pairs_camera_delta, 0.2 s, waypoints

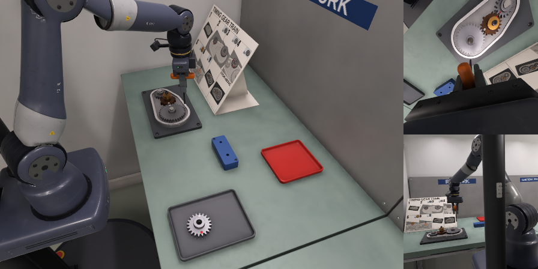R -62 -163 905, 2 72 69, 1 -69 72, 17. Base. Camera 664, -2 -72 -69

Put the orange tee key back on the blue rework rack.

position x=+15 y=+12 z=-12 rotation rx=+0.1 ry=+6.5 rz=+6.3 grip=-17 | base forward=+0 left=+1 turn_left=+0.1
